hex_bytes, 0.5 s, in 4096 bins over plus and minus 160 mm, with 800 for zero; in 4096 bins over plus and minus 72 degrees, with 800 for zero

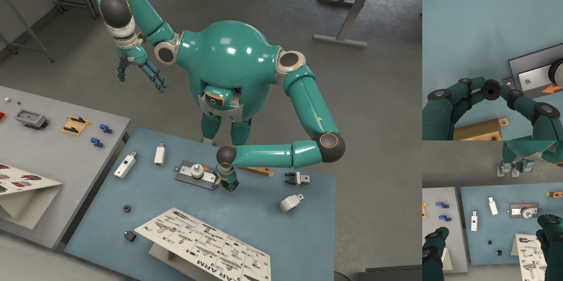R -238 540 561, 0 100 0, 96 0 -28, 126, tips 0 -75 146, 12 74 147, -12 74 147. L 44 899 343, 1 100 -1, -79 1 62, 19, tips 0 18 144, 12 -18 146, -12 -19 146. Base. Camera 967, -1 85 52, 100 1 0

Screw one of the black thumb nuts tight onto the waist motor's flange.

80080080080080080000080080080080080080080080080080FB2686280E7FE99DF6B800800800800800800800800800800800800
